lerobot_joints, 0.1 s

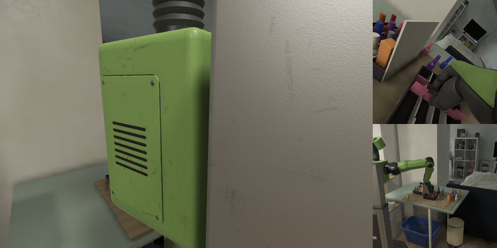R joints -54 111 112 -33 120, 442 -435 893, 7 -5 -100, 97 -24 8, 0, tips 15 38 124, 24 53 125, 6 53 126, -11 42 59. Torso joints 728. Base. Camera -127 218 1310, 59 -78 -22, -80 -60 0
{"j1.pos": -53.8, "j2.pos": 110.7, "j3.pos": 111.8, "j4.pos": -33.0, "j5.pos": 120.5, "grip.pos": 0, "thumb_x.pos": 15.0, "thumb_y.pos": 38.4, "thumb_z.pos": 124.5, "index_x.pos": 23.9, "index_y.pos": 53.3, "index_z.pos": 125.3, "middle_x.pos": 6.1, "middle_y.pos": 53.4, "middle_z.pos": 125.5, "ring_x.pos": -10.6, "ring_y.pos": 42.4, "ring_z.pos": 58.6, "t1.pos": 727.8, "forward.pos": 0.0, "left.pos": 0.0, "turn_left.pos": 0.0}

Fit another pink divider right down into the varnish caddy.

{"j1.pos": -53.3, "j2.pos": 110.3, "j3.pos": 111.8, "j4.pos": -33.0, "j5.pos": 119.9, "grip.pos": 0, "thumb_x.pos": 15.0, "thumb_y.pos": 42.9, "thumb_z.pos": 123.3, "index_x.pos": 22.9, "index_y.pos": 51.6, "index_z.pos": 124.7, "middle_x.pos": 6.0, "middle_y.pos": 51.0, "middle_z.pos": 124.5, "ring_x.pos": -10.6, "ring_y.pos": 42.3, "ring_z.pos": 58.2, "t1.pos": 722.9, "forward.pos": 0.0, "left.pos": 0.0, "turn_left.pos": 0.0}
